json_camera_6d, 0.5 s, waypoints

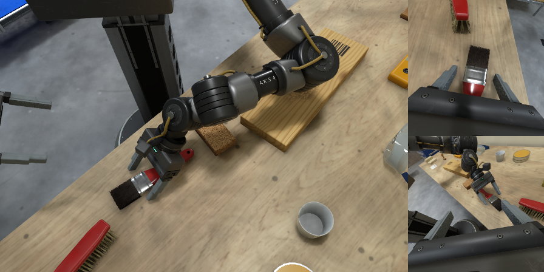R -320 -11 632, 87 10 48, 13 89 -43, 110. L -146 105 757, -52 72 46, -57 -69 45, 83. Camera 716, -7 -50 -86
{"right": {"position": [-0.320, -0.011, 0.632], "rotation": [0.468, -0.438, -0.767, 0.134, 0.894, -0.429], "gripper": 0.110}, "left": {"position": [-0.146, 0.105, 0.757], "rotation": [-0.641, 0.030, -0.767, -0.568, -0.690, 0.448], "gripper": 0.083}}

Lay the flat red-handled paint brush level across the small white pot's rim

{"right": {"position": [-0.320, -0.011, 0.632], "rotation": [0.468, -0.438, -0.767, 0.134, 0.894, -0.429], "gripper": 0.110}, "left": {"position": [-0.146, 0.106, 0.758], "rotation": [-0.640, 0.029, -0.768, -0.569, -0.690, 0.448], "gripper": 0.043}}
